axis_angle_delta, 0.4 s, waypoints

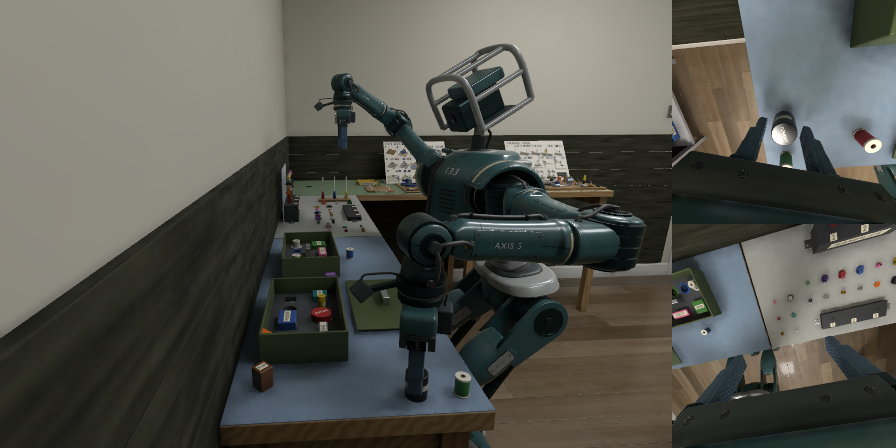R 382 -335 319, 0 0 -100, 0 -100 0, 110. L 353 584 39, 0 0 -100, -31 -95 0, 47. Base. Camera 506 1070 400, -7 -96 -26, -100 7 0

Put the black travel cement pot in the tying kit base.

right position: 0.0 0.0 0.0
left position: -0.1 0.0 -0.7; gripper: 2.3
